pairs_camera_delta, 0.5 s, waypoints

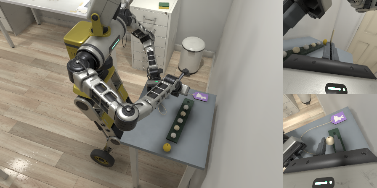R 221 -13 1166, 42 20 89, 82 33 -46, 26. L 95 21 1170, 8 70 -71, -100 3 -8, 3. Base. Camera 1021, 0 -64 -77

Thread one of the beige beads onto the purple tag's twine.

R: position x=-88 y=-10 z=-60 rotation rx=+27.3 ry=+12.5 rz=-9.1 grip=-26 | L: position x=+0 y=+0 z=+0 grip=-3 | base forward=+0 left=+0 turn_left=+0.0
